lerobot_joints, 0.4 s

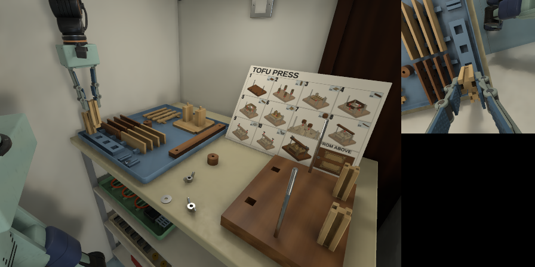R joints -31 25 36 118 -22 43 -30, 231 365 158, 1 0 -100, -93 -36 0, 27. Torso joints 405. Base. Camera 232 -384 382, 45 77 -46, 87 -49 2
{"j1.pos": -31.0, "j2.pos": 25.3, "j3.pos": 35.8, "j4.pos": 118.4, "j5.pos": -22.2, "j6.pos": 42.8, "j7.pos": -30.3, "grip.pos": 20, "t1.pos": 405.0, "forward.pos": 0.0, "left.pos": 0.0, "turn_left.pos": 0.0}

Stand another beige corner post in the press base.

{"j1.pos": -16.9, "j2.pos": 16.9, "j3.pos": 38.3, "j4.pos": 124.1, "j5.pos": -15.6, "j6.pos": 43.5, "j7.pos": -45.7, "grip.pos": 10, "t1.pos": 405.1, "forward.pos": -0.1, "left.pos": -0.2, "turn_left.pos": 0.0}
